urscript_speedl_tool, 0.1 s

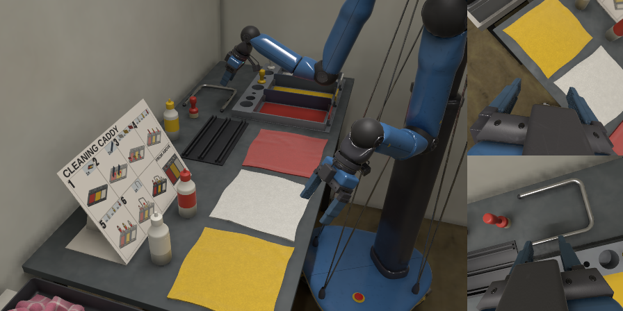R -27 760 1693, -41 89 18, 40 0 92, 52. L 209 729 852, -47 86 -17, -34 0 94, 94. Base. Camera 1708, 0 56 83, 100 0 0

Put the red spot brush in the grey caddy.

speedl(in_tool([0.069, -0.171, 0.043, 0.19, -0.02, -0.33]), a=5) # right
rq_move(114) # right
speedl(in_tool([0.000, 0.000, 0.000, 0.00, 0.00, 0.00]), a=5) # left
rq_move(0) # left
set_base([0.000, 0.000, 0.00])
